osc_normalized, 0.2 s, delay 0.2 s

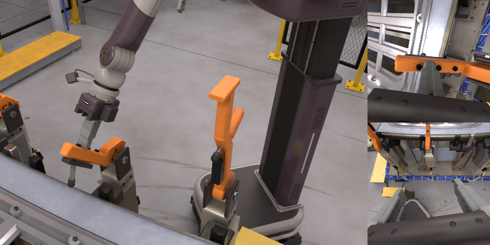R 363 -103 1122, 39 56 -73, 83 -56 1, 94. L 654 269 937, 47 23 -85, -61 -61 -50, 0. Camera 615 962 1507, -23 -76 -61, -96 28 2

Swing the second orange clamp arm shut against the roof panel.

[0.001, -0.001, -0.001, 0.000, 0.000, -0.001, -1.00, 0.028, 0.023, -0.067, 0.013, -0.020, -0.004, 1.00]
